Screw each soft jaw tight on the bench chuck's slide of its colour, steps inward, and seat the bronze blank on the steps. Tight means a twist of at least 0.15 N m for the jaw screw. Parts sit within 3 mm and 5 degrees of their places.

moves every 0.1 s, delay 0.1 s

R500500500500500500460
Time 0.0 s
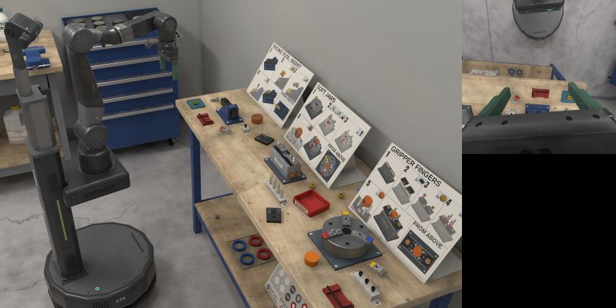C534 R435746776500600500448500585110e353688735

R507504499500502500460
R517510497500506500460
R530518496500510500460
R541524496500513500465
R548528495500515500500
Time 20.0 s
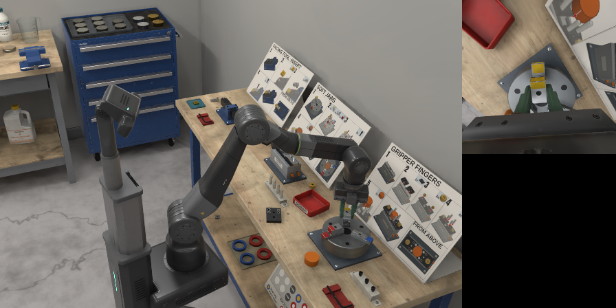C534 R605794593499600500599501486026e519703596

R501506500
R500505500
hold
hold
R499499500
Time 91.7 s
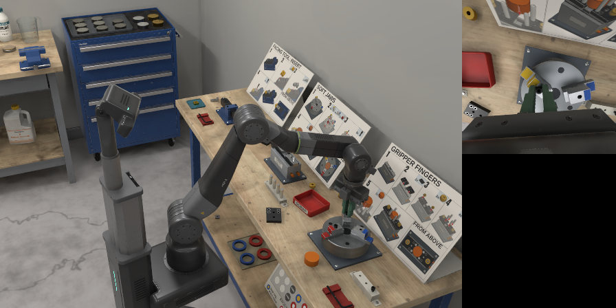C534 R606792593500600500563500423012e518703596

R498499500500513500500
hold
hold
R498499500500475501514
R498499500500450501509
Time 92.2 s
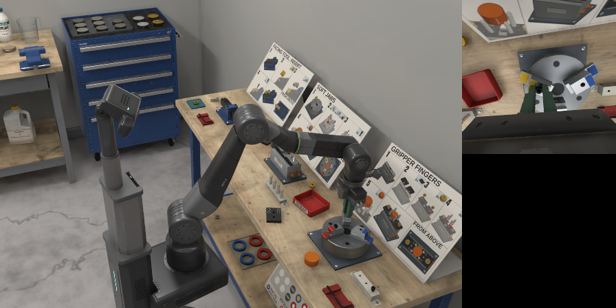C534 R606792593500600500540500408012e518703596

R498499500500440500500
R498499500500439500500
R498499500500439500500
R499500501500440500500
R499500501500440500500
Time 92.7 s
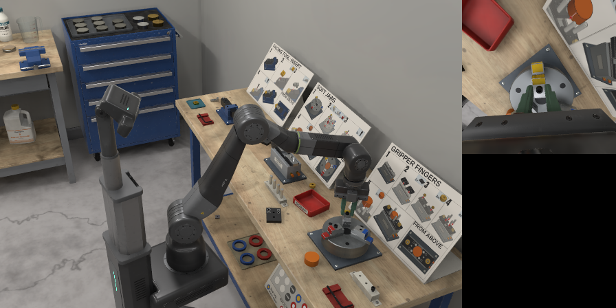C534 R606792593500600500599500483021e518703596

R499499500500440500500
R499499500500440500500
R499499500500440500500
R499499501500440500500
R499499501500440500500
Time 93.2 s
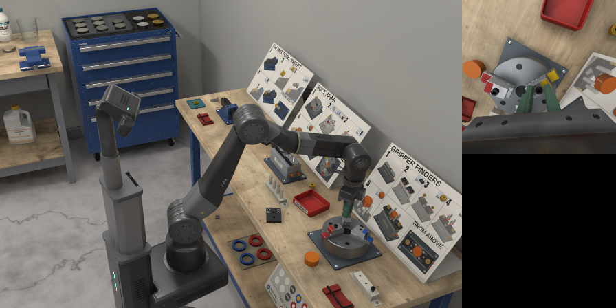C534 R606792593500600500558500582021e518703596

R498499500500440500500
R498499500500440500500
R498499500500440500500
R499499500500440500500
R499499500500440500500
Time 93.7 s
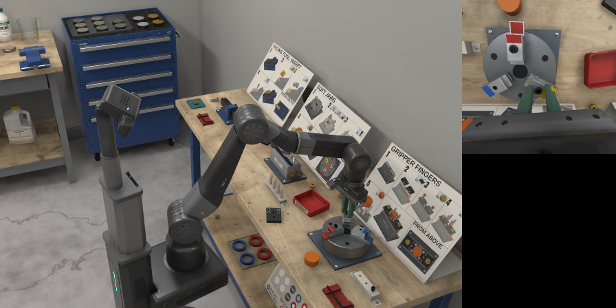C534 R605792593500600500442500581021e518703596

R499499500500440500500
R498499500500440500500
R498499500500440500500
R499499500500440500500
R499499500500440500500
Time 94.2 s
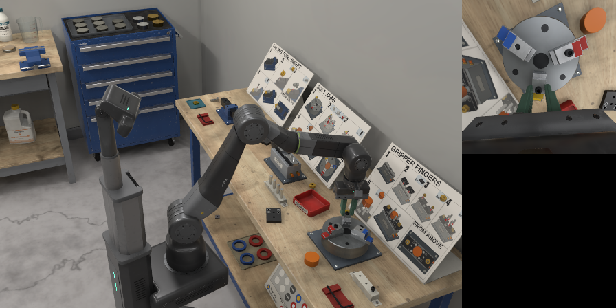C534 R606792593500600500402500483021e518703596

R499499500500440500500
R499499500500448500479
R499499500500490499500
R498499500500535499500
R498499500500556500500
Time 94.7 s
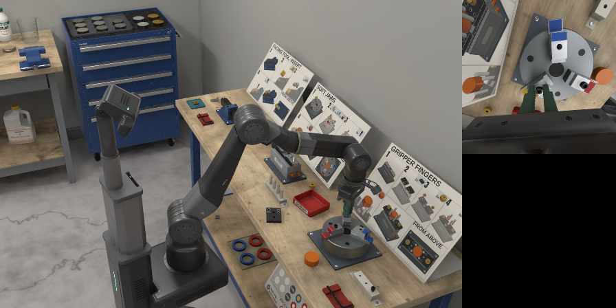C534 R606792593500600500430500429012e518703596

R498499500500560500500
R498499500500561500500
R498499500500560500500
R498499501500560500500
R499499501500560500500
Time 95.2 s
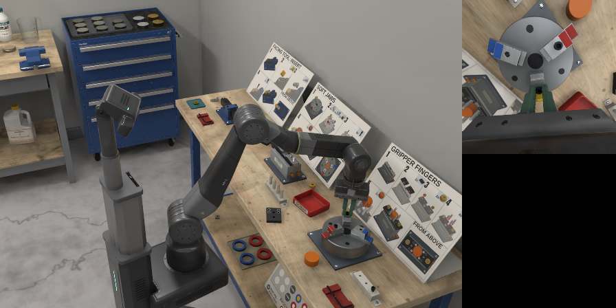C534 R606792593500600500405500532012e518703596

R499499501500560500500
R499499501500560500500
R499499501500560500500
R499499501500560500500
R499499501500560500500
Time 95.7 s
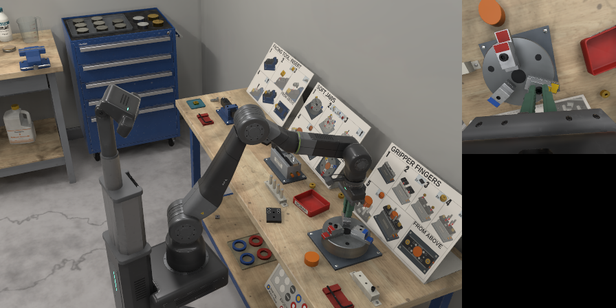C534 R606792593499600500487500599012e518703596

R499499501500560500500
R499499501500560499500
R499500500500560499500
R499499500500560500500
R499499500500560500500
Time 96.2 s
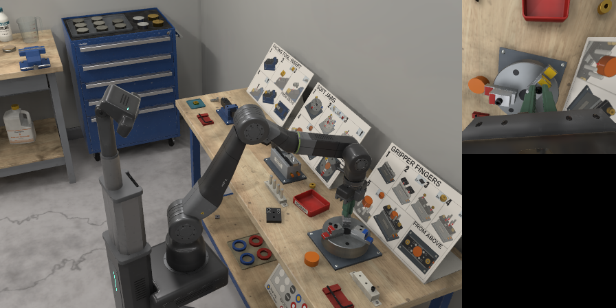C534 R606792593500600500577500563012e518703596

R498499501500560500500
R498500501500560500500
R498500501500560500500
R498500500500560500500
R498500499500560500500
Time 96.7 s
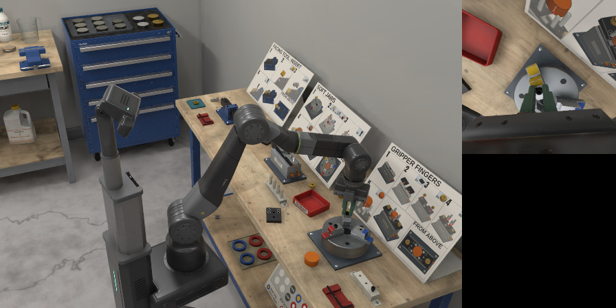C534 R606792594500600500586500449013e518703596

R497500499500556500514
R497500500500536501509
hold
R499500501500502500500
hold
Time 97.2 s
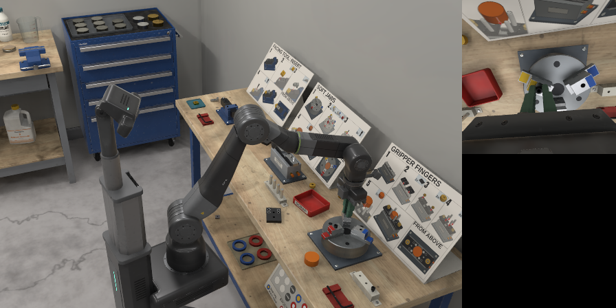C534 R606792593500600500537500407012e518703596

hold
R498500500500500500500
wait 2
R499489493500488500503
R501480483500475500500
R504481465500463500500
R506490450500455500500
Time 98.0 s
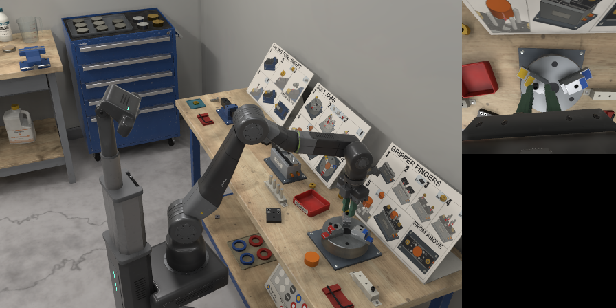C534 R606788590500600500552500415021e517702595

R507496443500452500500
R506497442500451500500
R506498441500450500500
R506500440500450500500
R507500440499450500500
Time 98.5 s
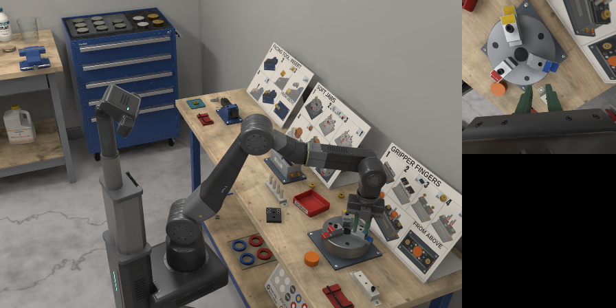C534 R610785561500600501599500487024e523706583

R507502441499450500500
R506510444500450500500
R505520449500451500500
R503531464500455499500
R501536480500461499500
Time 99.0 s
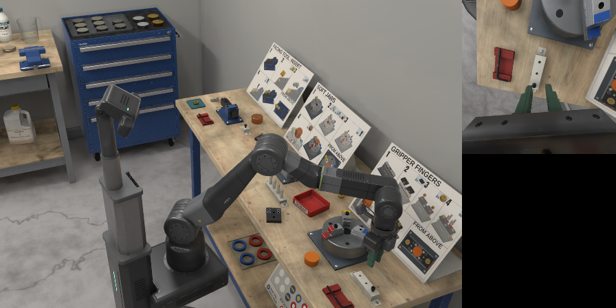C534 R614790529499600501570500571024e532715569

R499532492499471499500
R498524499499481500500
R498512501499491500500
hold
hold
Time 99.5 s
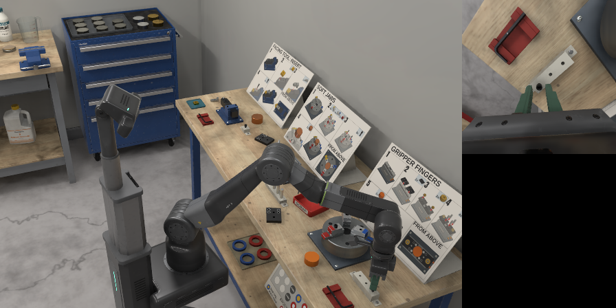C534 R614805524499600500530500595024e536719565

hold
R499502500
R500506500
R500509500
R500509500
hold
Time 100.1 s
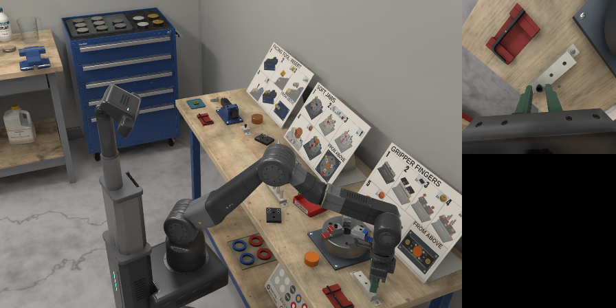C534 R615807524499600500530500595024e537720565

hold
R499499501500500500476
hold
R499499500
hold
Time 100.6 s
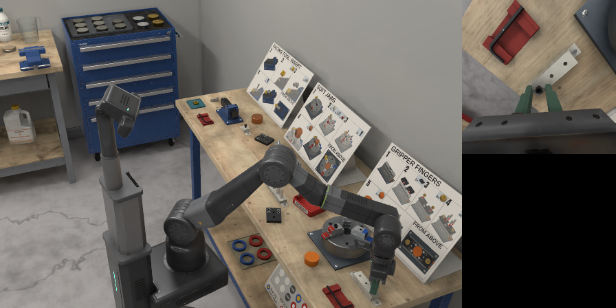C534 R615809524499600500530500595024e538720565

hold
hold
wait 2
R498486500500483499500
R498472501500465499500
R498461503500455500500
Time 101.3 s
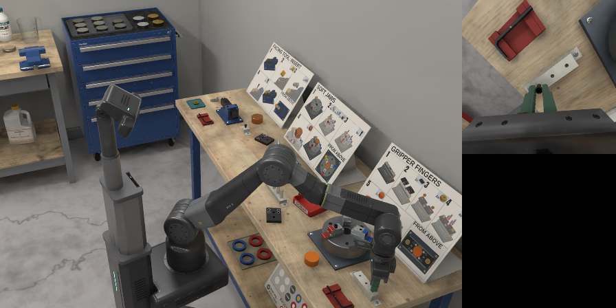C534 R615807524500600500521500598012e537720565

R499460506500450501500
R500461512500447500500
R499464519500447500500
R498470527500447500500
R498475532500447500500
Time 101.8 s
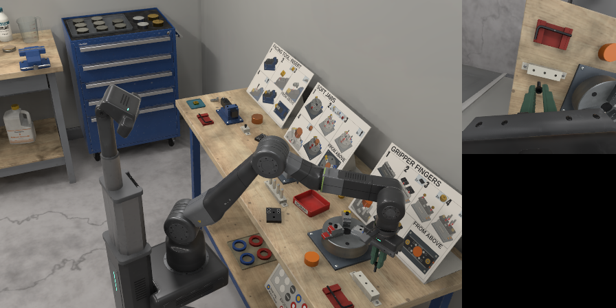C534 R615785530500600500427500568012e532715569

R497483537500447500500
R497489540500447500500
R496494541500447500500
R496496540501447500500
R497498540501447500500
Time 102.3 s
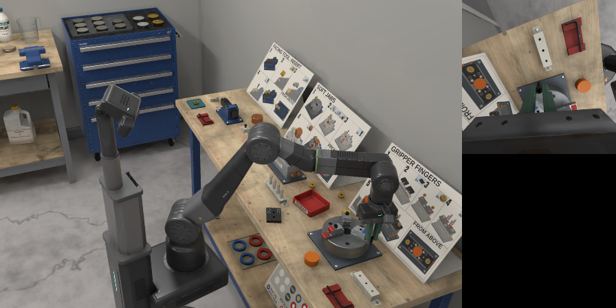C534 R614779550500600499403500476012e527709578

R498500540500447500500
R498501540500448500500
R497503537500451500500
R497508526500462500500
R498511515501474500500
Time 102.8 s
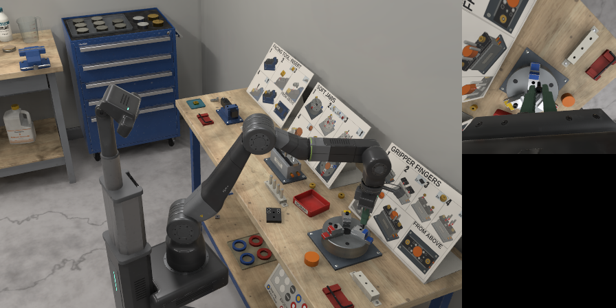C534 R614780571500600499463499407012e524706587

R499507506501486500500
hold
R498499500
hold
R499500500
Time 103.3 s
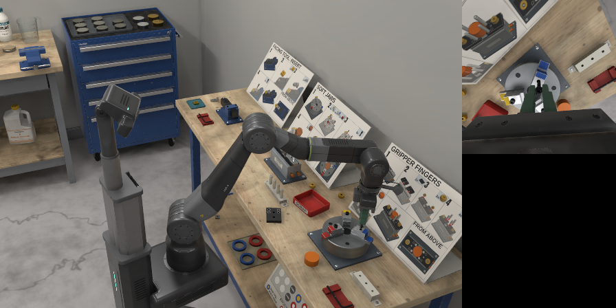C534 R614783573500600500480500402012e524706589

R499504501
R499507501
R499505501
hold
hold
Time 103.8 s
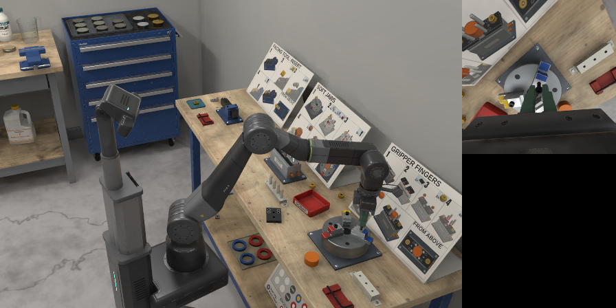C534 R614785574500600500479500402012e525707589

hold
R499503500
R499507500
R498509500
R498508500
R498507500
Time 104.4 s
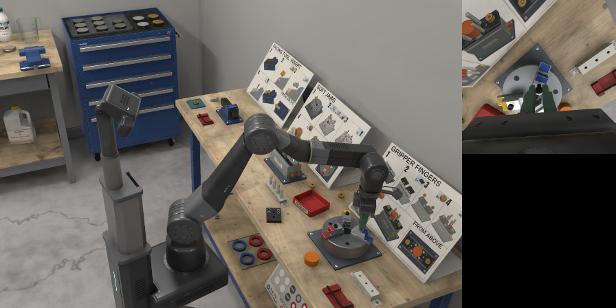C534 R614788574500600500479500402012e525707589

R498505500500504500500
R498503501500525500500
R498501500500547500500
R498501500500558500500
R498500500499560500500
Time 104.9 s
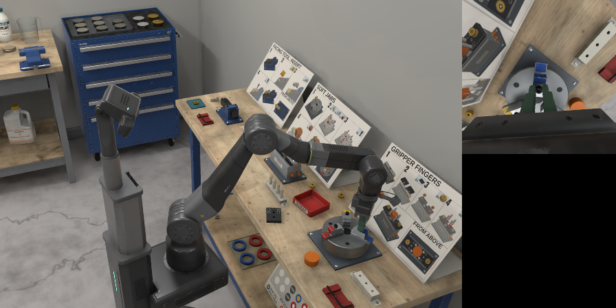C534 R614790574500600500456500410012e525707589

R498500500499560500500
R499500500500560500500
R499500500500561500500
R499500500500561500500
R499500500500560500500
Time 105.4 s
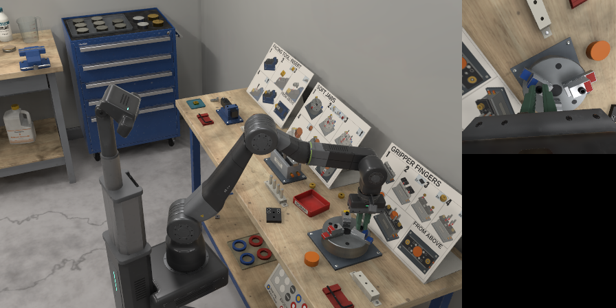C534 R614791574500600500401500512012e526707589

R499500500500560500500
R499501500500560500500
R499501500500560500500
R499501500500560500500
R499501500500560500500
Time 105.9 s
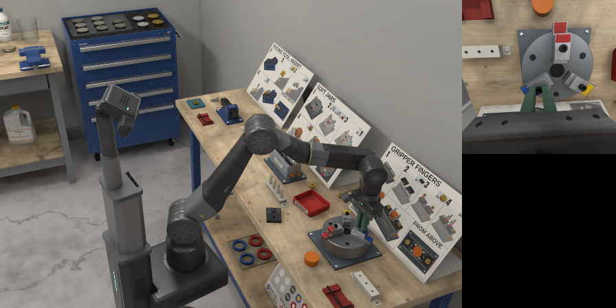C534 R614791574500600500468500595012e526707589

R499501499500560500500
R499501499500560500500
R499501500500560500500
R499501500500560500500
R499501500500560500500
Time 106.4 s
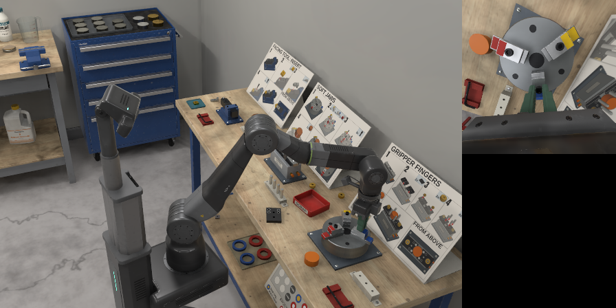C534 R614791574500600500571500570012e526707589

R499501500500560500500
R499501500500560500500
R499501500499560500500
R499501500499560500500
R499501500500560500500
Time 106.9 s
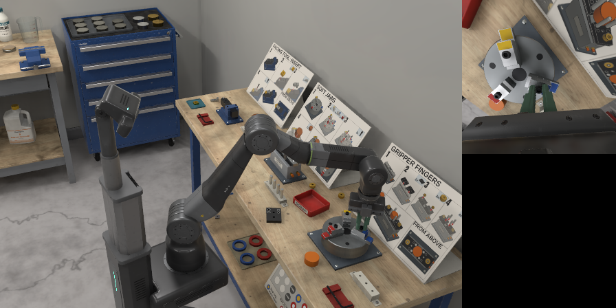C534 R614791574500600500594500466012e526707589

R499501500500560499500
R499501500499556500514
R499501500499535500509
R499501500500513500500
hold
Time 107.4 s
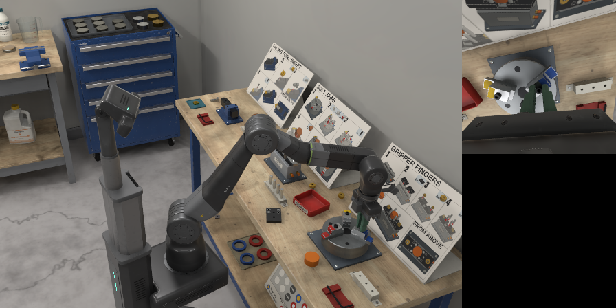C534 R614791574499600500525500403012e526707589

hold
hold
hold
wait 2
R498498501500475499500
R499498500500450499500
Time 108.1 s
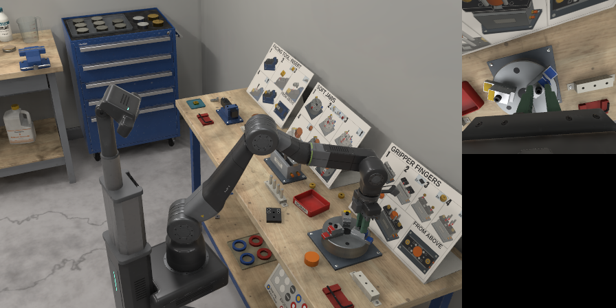C534 R614791574499600500523500403021e526708589

R499499500500441500500
R499499500500440500500
R499499501500440500500
R498498500500440500500
R498499500500440500500
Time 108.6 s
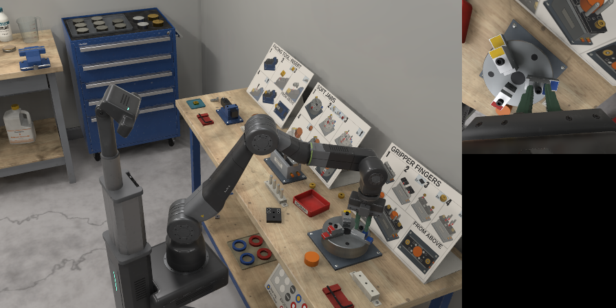C534 R614791574500600500595500470021e526707589

R499499500500440500500
R499499500500440500500
R499499500500440500500
R498499500500440500500
R498499500500440500500
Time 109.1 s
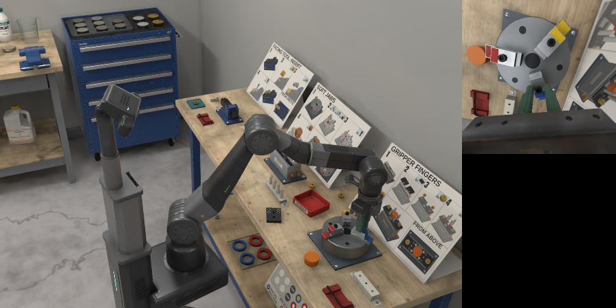C534 R614791574500600500576500565021e526707589

R498499500500440500500
R499499500500440500500
R499499500500440500500
R498499501500440500500
R498499501500440500500
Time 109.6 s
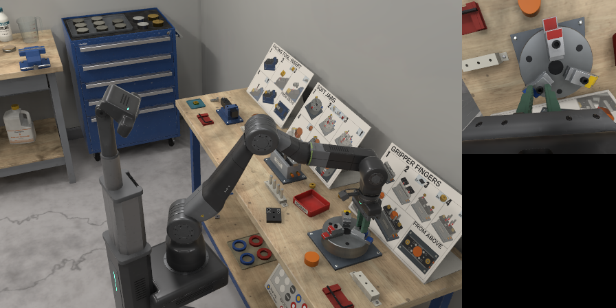C534 R614791573500600500464500593021e526707589

R498499501500440500500
R498499500500440500500
R498499500500440500500
R498499500500440500500
R499499501500440500500
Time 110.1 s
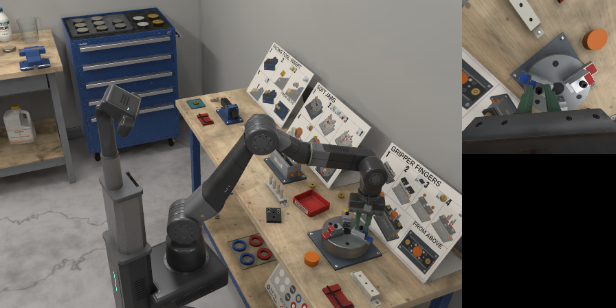C534 R614791573499600500400499507021e526707589

R499499501500440499500
R499499501500440499500
R499499500500440500500
R499499500500448500479
R499499500500489500500
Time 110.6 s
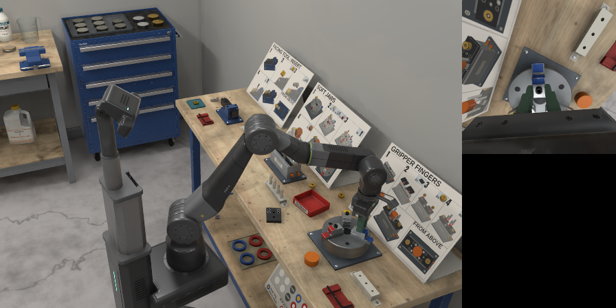C534 R614791573500600500450500413021e526707589

R498498500500534500500
R499499500500556500500
R499499500500560500500
R499499500500560500500
R499499500500560500500
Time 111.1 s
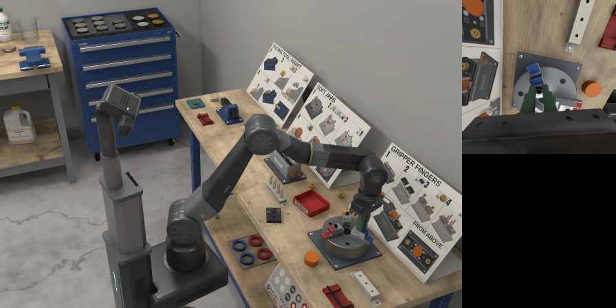C534 R614791573499600500415500447012e526708589

R499499500499560500500
R499500501499560500500
R499500501500560500500
R500500501500560499500
R500500501500560499500
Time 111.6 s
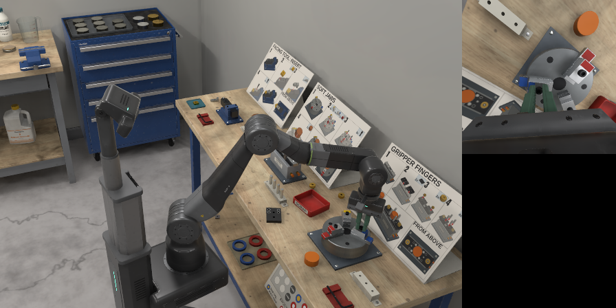C534 R614791573499600500410499544012e526708589

R500499500500560500500
R499499500500560500500
R499499500499560499500
R499499500499561499500
R499499500500561500500
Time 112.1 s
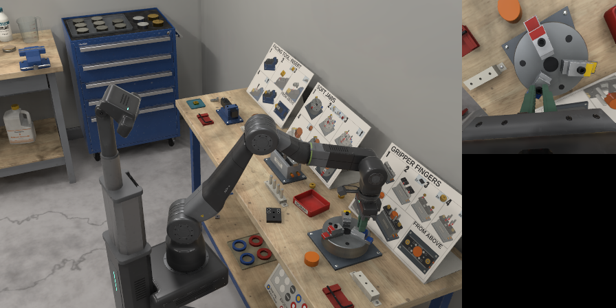C534 R613791574499600500500500600012e526707589

R499499500500560500500
R499499500500560500500
R499500500500560499500
R499500500499560499500
R499499499499560500500
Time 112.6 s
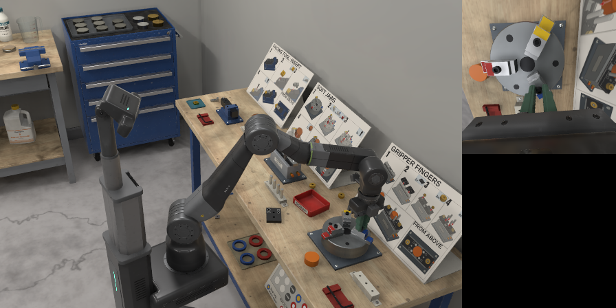C534 R614791574500600501595500532012e526707589

R499499499500560500500
R499499499500560500500
R499499499500560500500
R499499499499560500500
R499499499499552500514
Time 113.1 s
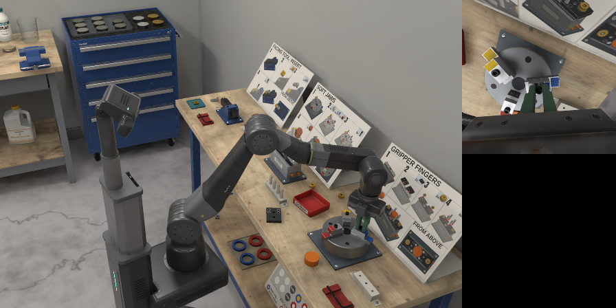C534 R614791574500600500570501428012e526708589

R499499500500510499509
R499499500500465499500
R499499500500444500500
R498499500500440500500
R498499501500440500500
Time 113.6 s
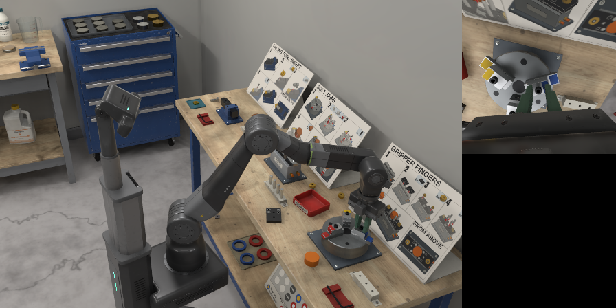C534 R614791574500600500565500424022e526708589

R498499500500440500500
R499500500500440500500
R499499500500440500500
R498499500500440500500
R498499500500440500500
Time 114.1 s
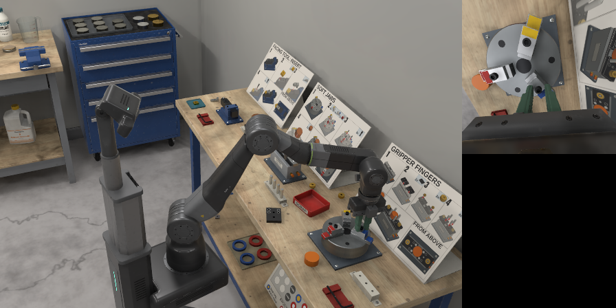C534 R614791574499600500593500536021e526708589

R498499500500440500500
R499499501500440500500
R499499501500440500500
R499499500501440500500
R498499500501440500500
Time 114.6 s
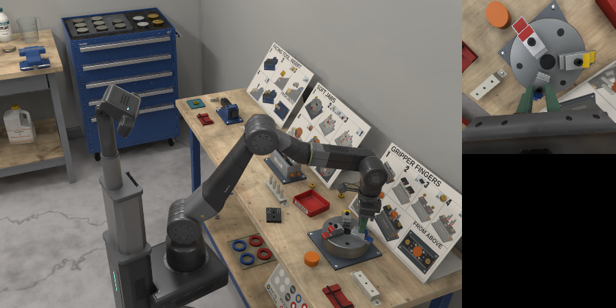C534 R614791574500600500508500600021e526708589

R498499500500440500500
R498499500500439500500
R499499500500439500500
R499499500500440499500
R498499501500440499500
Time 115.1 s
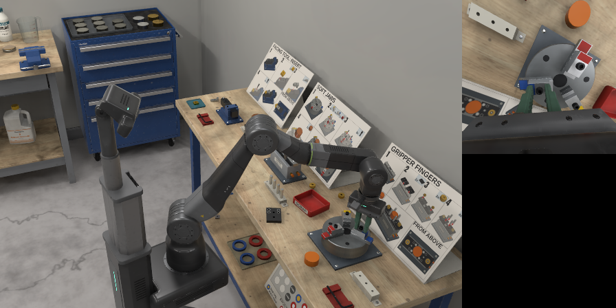C534 R614791573499600500419499559021e526708589

R498498501500440500500
R499499500500440500500
R499499500500440500500
R498499500500440500500
R498499500500440500500
